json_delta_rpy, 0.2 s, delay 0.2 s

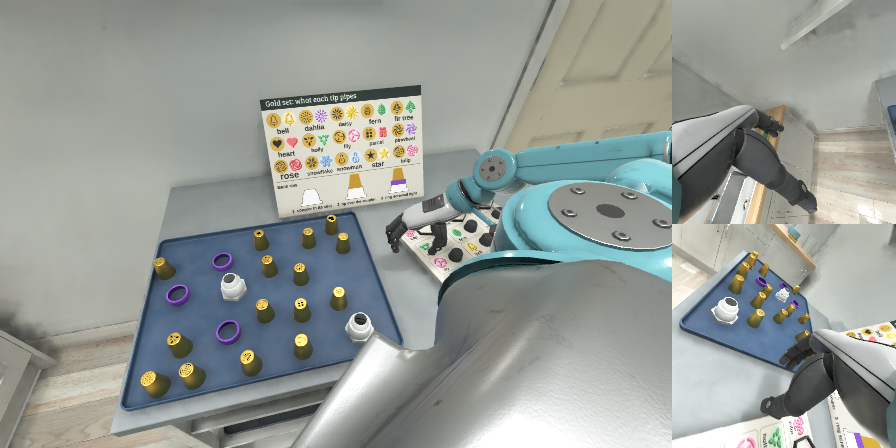R 224 -483 913, 0 0 -100, 88 48 -1, 58, tips 15 10 125, 21 84 126, 4 83 126. L 521 226 1426, 0 0 -100, -100 0 0, 96, tips 15 12 123, 21 -106 124, 4 -106 125. Base. Head -52 46. Camera 104 -63 1405, 43 -55 -72, -79 -62 0

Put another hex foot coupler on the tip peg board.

{"right": {"position": {"x": 1.9, "y": 34.3, "z": -1.4}, "rotation": {"roll": 0.0, "pitch": 0.1, "yaw": 7.7}}}
